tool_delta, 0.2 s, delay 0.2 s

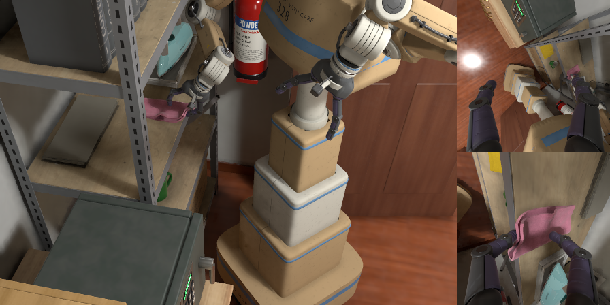R -154 1213 1431, -52 83 22, -81 -56 16, 52, tips 0 -34 146, 0 34 147. L 176 789 923, -37 91 16, -72 -39 57, 126, tips 0 75 146, 0 -74 147. Camera 2200, 1 70 71, 100 -1 0

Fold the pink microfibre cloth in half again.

R501495500500500500486t500508500i500493500 L500500500
